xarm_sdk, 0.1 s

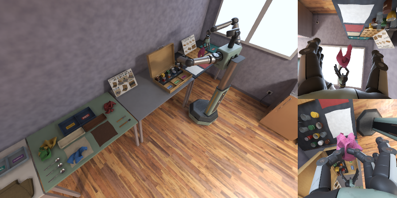R 467 -78 483, 0 0 -100, -100 0 0, 0, tips 0 -12 143, 23 77 145, 0 5 143, -23 78 145. L 476 251 321, 0 -87 -50, 100 0 0, 126, tips 0 76 145, 23 -74 147, 0 -74 147, -23 -74 147. Base. Camera -731 1793 1618, 54 -36 -76, -56 -83 -1
right.set_servo_cartesian([467.2, -78.4, 483.4, 179.8, 0.0, -90.0])
right.set_gripper_position(0)
right.move_thumb(0.0, -12.0, 143.3)
right.move_index(23.0, 77.2, 145.2)
right.move_middle(0.0, 4.9, 143.0)
right.move_ring(-23.0, 78.0, 145.2)
left.set_servo_cartesian([475.6, 251.4, 321.4, -179.9, 60.0, 90.3])
left.set_gripper_position(850)
left.move_thumb(0.0, 75.8, 144.7)
left.move_index(23.0, -74.3, 146.6)
left.move_middle(0.0, -74.0, 146.6)
left.move_ring(-23.0, -74.3, 146.6)
base.move(0.0, 0.0, 0.0)

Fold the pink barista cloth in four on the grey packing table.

right.set_servo_cartesian([466.8, -79.6, 483.7, 179.8, 0.2, -90.0])
right.move_thumb(0.0, 4.9, 135.0)
right.move_index(23.0, 78.1, 144.9)
right.move_middle(0.0, -16.2, 131.0)
right.move_ring(-23.0, 78.3, 145.2)
left.set_servo_cartesian([475.3, 250.2, 321.8, -179.9, 59.9, 90.3])
left.move_thumb(0.0, 76.2, 144.8)
left.move_index(23.0, -74.5, 146.7)
left.move_middle(0.0, -74.4, 146.8)
left.move_ring(-23.0, -74.2, 146.7)
base.move(-19.6, 46.8, 3.2)
